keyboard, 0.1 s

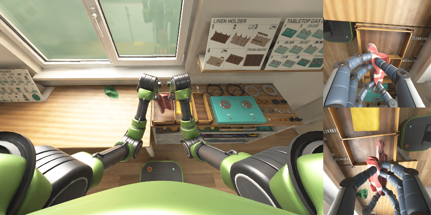R 62 593 465, -14 99 7, 0 7 -100, 5, tips 0 -9 143, 12 16 145, -12 10 147. L -29 594 463, 14 99 7, 1 -7 100, 1, tips 0 3 144, 12 -20 145, -12 -10 148. Base. Head 0 58. Camera 1651, 0 85 53, 100 0 0

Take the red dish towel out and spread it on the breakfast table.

R> d1 x5 L> d1 x1 B -1 6 0.0
